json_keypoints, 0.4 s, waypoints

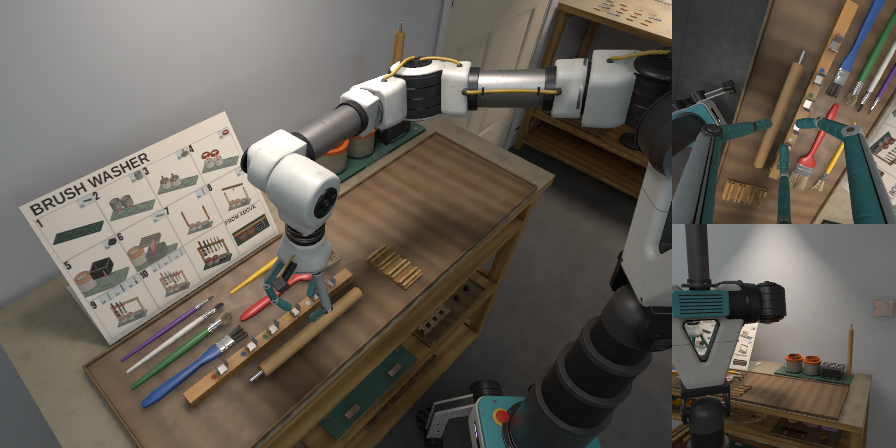R 589 -20 106, 4 -5 -100, 61 -79 7, 42, tips 0 -28 200, 24 13 199, -24 14 199. Base. Camera 532 499 851, 0 -70 -72, -100 -2 2
{"arm": {"points": [584.2, -14.0, 225.9, 570.1, 4.3, 104.1, 608.2, -44.5, 108.2], "thumb": [0.0, -27.6, 199.7], "index": [23.9, 13.4, 199.5], "middle": [-23.5, 13.9, 199.4]}, "base": [0.0, 0.0, 0.000]}

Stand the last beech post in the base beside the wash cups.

{"arm": {"points": [598.4, 13.0, 177.5, 583.9, 27.8, 55.4, 628.0, -15.2, 60.6], "index": [24.0, 13.3, 199.4], "middle": [-23.6, 13.8, 199.3]}, "base": [-0.1, 0.1, 0.000]}
